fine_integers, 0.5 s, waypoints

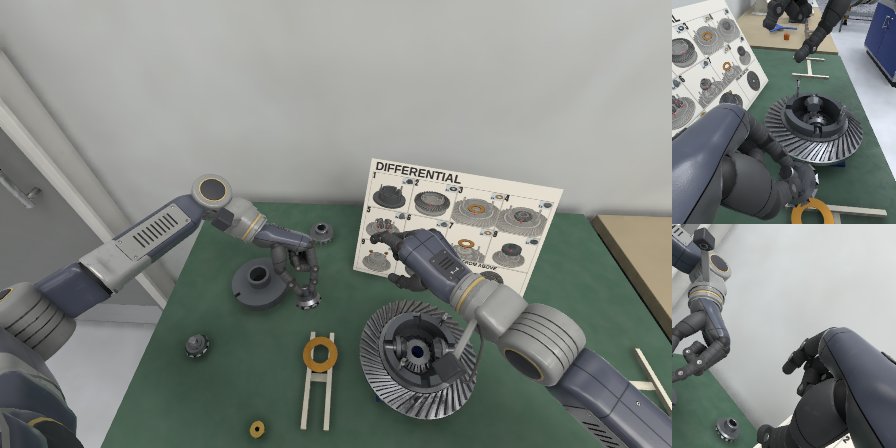R 420 -62 285, 52 46 -72, 54 48 69, 38, tips 15 11 124, 15 83 125, 6 43 74, -10 40 66, -21 39 59. L 411 78 199, -58 -30 -75, -36 93 -9, 2, tips 15 -34 124, 16 -57 125, 7 -45 63, -10 -42 56, -22 -42 51. Base. Camera 112 4 711, 67 4 -74, 5 -100 0
42023,-6216,28516,10928,24203,9751,3772,1480,1069,12448,1473,8338,12503,639,4343,7388,-999,4040,6599,-2146,3894,5932,41074,7816,19852,4079,-24094,2786,210,1520,-3379,12355,1589,-5723,12540,671,-4455,6304,-978,-4224,5643,-2180,-4155,5098,0,0,0

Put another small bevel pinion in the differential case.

42176,-6166,28611,11201,23960,9859,3799,1482,1042,12449,1475,8354,12503,640,4356,7373,-1002,4041,6595,-2067,3906,5896,46650,-694,24176,6925,-20437,4086,0,2108,-6365,10954,2220,-2730,10951,668,-4452,6288,-985,-4240,5620,-2117,-4076,5179,-5,-21,-2
